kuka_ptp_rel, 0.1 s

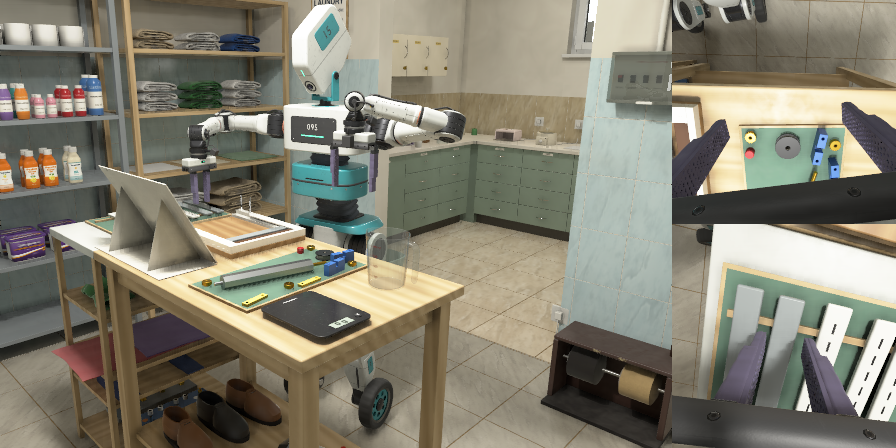R joints 98 96 -102 125 -92 87 -55, 310 -421 70, 0 1 -100, 100 -9 0, 41. L joints 117 72 -92 129 112 -103 60, 316 288 215, 0 0 -100, 0 100 0, 128. Torso joints 405. Base. Camera 1796 1251 572, -79 -55 -26, -57 82 1

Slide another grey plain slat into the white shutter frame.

R: PTP_REL {A1 2.46, A2 1.28, A3 -2.77, A4 -0.53, A5 -0.70, A6 -0.10, A7 0.25}
L: PTP_REL {A1 -0.22, A2 0.17, A3 -0.14, A4 0.29, A5 -0.29, A6 0.27, A7 0.03}
SET_torso({t1 2.4})
